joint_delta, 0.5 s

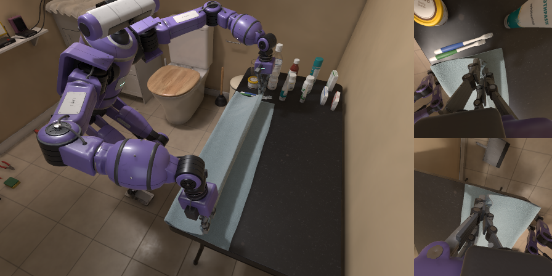R joints 102 89 -72 81 -85 72 -73, 686 -432 106, 18 1 -98, -98 0 -18, 2. L joints 114 83 -86 82 98 -75 114, 687 367 105, 9 -1 -100, 100 0 9, 2. Torso joints 304. Camera 811 -735 833, -26 64 -72, 93 38 0

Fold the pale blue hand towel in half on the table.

R480400492362477461451502 L455402504353491539444502
